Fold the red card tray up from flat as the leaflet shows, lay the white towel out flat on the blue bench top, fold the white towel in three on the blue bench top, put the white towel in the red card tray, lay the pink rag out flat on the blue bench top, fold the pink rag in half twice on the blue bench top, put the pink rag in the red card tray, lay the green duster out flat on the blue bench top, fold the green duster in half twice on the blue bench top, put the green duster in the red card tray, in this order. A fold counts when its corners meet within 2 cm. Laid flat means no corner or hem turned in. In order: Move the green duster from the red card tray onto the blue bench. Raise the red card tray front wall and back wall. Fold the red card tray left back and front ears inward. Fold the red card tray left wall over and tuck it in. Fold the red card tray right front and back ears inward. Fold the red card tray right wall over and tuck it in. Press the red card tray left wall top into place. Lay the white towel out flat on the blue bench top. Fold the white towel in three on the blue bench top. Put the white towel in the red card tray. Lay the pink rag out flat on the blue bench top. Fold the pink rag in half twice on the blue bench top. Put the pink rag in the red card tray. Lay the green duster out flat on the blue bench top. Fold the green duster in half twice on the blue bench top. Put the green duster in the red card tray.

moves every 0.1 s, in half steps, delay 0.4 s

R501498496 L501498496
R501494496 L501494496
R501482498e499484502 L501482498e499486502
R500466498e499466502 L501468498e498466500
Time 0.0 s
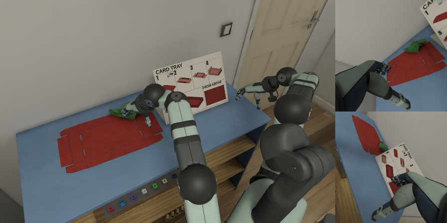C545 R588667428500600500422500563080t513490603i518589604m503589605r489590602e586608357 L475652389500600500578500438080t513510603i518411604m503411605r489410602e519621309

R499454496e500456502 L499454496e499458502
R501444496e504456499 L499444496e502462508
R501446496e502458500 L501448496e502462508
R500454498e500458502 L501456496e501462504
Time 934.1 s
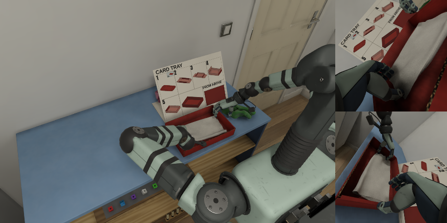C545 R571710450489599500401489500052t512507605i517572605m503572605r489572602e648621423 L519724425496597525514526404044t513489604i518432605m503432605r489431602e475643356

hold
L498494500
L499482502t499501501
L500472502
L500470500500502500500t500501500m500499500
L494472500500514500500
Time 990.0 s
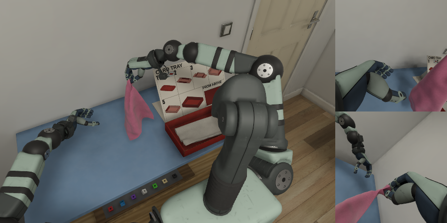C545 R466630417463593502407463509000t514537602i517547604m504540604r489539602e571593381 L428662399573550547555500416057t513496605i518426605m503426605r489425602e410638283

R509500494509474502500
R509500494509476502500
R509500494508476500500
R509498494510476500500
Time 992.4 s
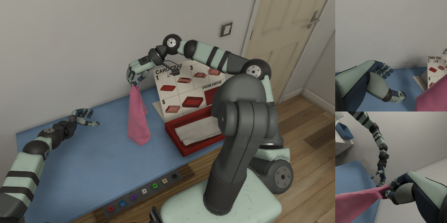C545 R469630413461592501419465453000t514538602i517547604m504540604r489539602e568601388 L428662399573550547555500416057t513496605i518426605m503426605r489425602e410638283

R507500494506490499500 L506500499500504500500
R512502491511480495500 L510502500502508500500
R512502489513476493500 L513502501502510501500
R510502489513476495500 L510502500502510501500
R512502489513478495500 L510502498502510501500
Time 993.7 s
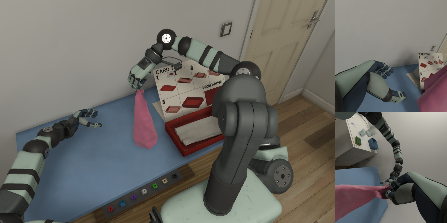C545 R473632409468595507441486421000t514538602i517547604m504540604r489539602e560603388 L432663398579549536540503408057t513495605i518426605m503426605r489425602e410638286

R512502489513478495500 L512504499500510502500i500501500m500501500r500501500
R512502491513478495500 L512504499500508500500
R512502489513476493500 L512502497502510500500
R512502489511476493500 L512500497502510501500
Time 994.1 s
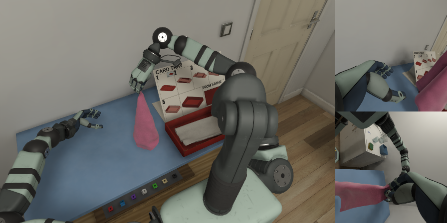C545 R475633407471595511455497411000t514538602i517547604m504540604r489539602e557603387 L433664398582549531533505406056t513495605i518426605m503426605r489425602e410640287

R512502489511478495500 L512500499502510501500
R514500488513478495500 L512500499502510501500
R516500488513476495500 L512500497500510502500
R514502488513478495500e489496488 L512500497500510500500
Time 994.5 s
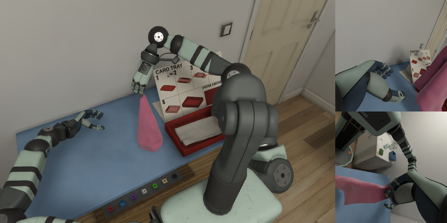C545 R476634405474595515472507404000t514538602i517547604m504540604r489539602e553603386 L435665397583549525526505404056t513495605i518427605m503427605r489426602e410640289

R512504489513478493500 L510500500502508500500
R511502487513476493500 L510502500502508501500
R511502487513476495500 L512502499502510501500
R512502489513478495500 L514502499502510500500
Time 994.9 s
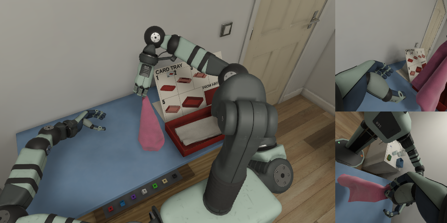C545 R479634403474595520489518402000t514538602i517547604m504540604r489539602e551602384 L437665397585549519518506402056t513495605i518427605m503427605r489426602e410640291

R514502490513478493500 L514502497500510500500t500499500
R514504490513476493500 L512502497500510502500
R512504491511478495500 L510500498502510501500
R508502492
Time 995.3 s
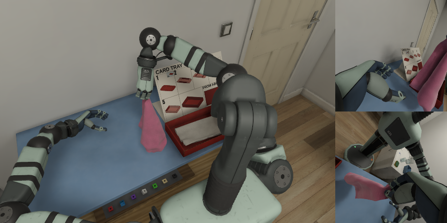C545 R480635401475594525508527404000t514538602i517547604m504540604r489539602e549600381 L439666397586549514511508401056t513495605i518427605m503427605r489426602e410640293

R505500495502496500500
hold
hold
hold
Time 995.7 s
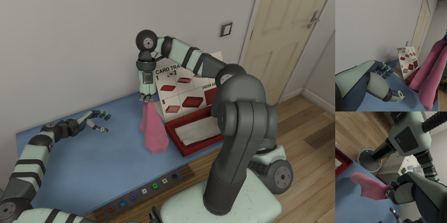C545 R482635400475593528522534408000t514538602i517547604m504540604r489539602e548599378 L440667396586550509505509401055t513494604i518427605m503427605r489426602e410640295

hold
L506498499
R506500499
hold
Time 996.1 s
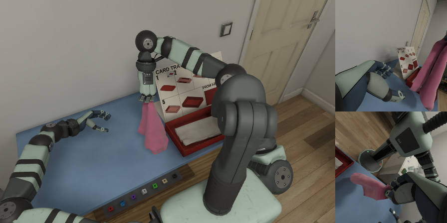C545 R482635400475593528523534409000t514538602i517547604m504540604r489539602e548599378 L440667396586550509505509401055t513494605i518427605m503427605r489426602e410640295

hold
hold
hold
hold
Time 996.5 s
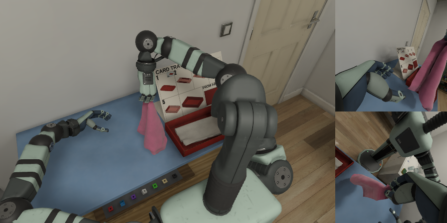C545 R482636400475593528523534409000t514538602i517547604m504540604r489539602e548599378 L441667396586550509505509401055t513494604i518427605m503427605r489426602e410640295

hold
hold
hold
hold
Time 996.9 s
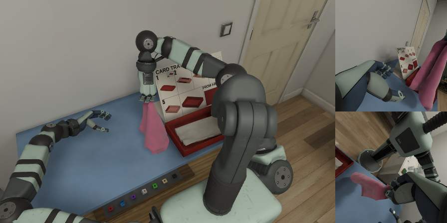C545 R482636400475593528523534409000t514538602i517547604m504540604r489539602e548599378 L441667396586550509505509401055t513494605i518427605m503427605r489426602e410640295

hold
hold
hold
hold
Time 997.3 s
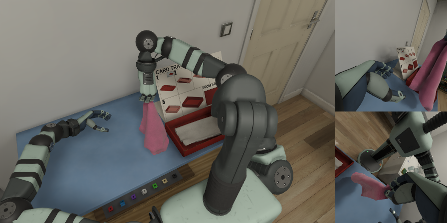C545 R482636400475593528523534409000t514538602i517547604m504540604r489539602e548599378 L441667396586550509505509401055t513494604i518427605m503427605r489426602e410640295

hold
hold
hold
hold
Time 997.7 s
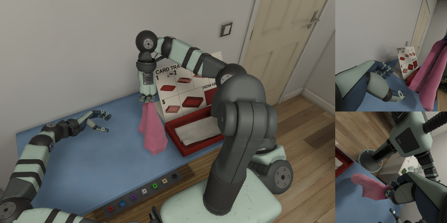C545 R482636400475593528523534409000t514538602i517547604m504540604r489539602e548599378 L441667396586550509505509401055t513494604i518427605m503427605r489426602e410640295

hold
hold
hold
hold
